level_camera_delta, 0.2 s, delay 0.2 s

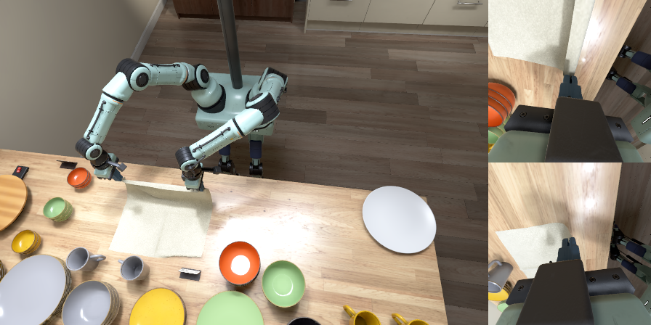R -592 1001 504, -1 100 -2, 12 2 99, 2. L -241 1002 449, -1 100 -2, 13 2 99, 2. Camera 1143, -6 87 49, 100 6 0

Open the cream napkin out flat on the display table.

R507559554502502499498 L510560552502502499502
